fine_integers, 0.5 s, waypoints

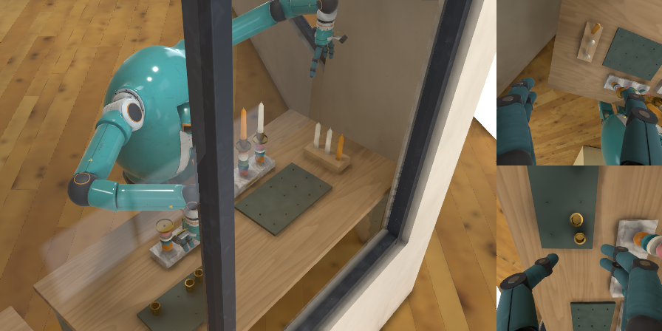R 405 -425 150, 0 0 -100, -97 23 0, 63, tips 0 -40 145, 12 40 147, -12 39 147. L 445 368 395, 0 0 -100, 0 -100 0, 126, tips 0 75 145, 12 -74 147, -12 -74 147. Base. Camera 1023 -1273 1432, -35 66 -67, 88 48 1
40459,-42465,15040,-19497,24617,-48,6269,0,-4045,14549,1151,3961,14692,-1152,3908,14663,44468,36755,39522,31386,-2,12,12610,0,7514,14544,1151,-7408,14653,-1152,-7408,14654,0,0,0

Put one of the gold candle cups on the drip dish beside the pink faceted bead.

44308,-36971,15040,-20480,23798,13,6340,0,-4069,14550,1152,3995,14695,-1151,3989,14665,44427,36690,39402,31392,-2,-13,12610,0,7514,14544,1152,-7408,14653,-1151,-7408,14653,-676,-2492,-722
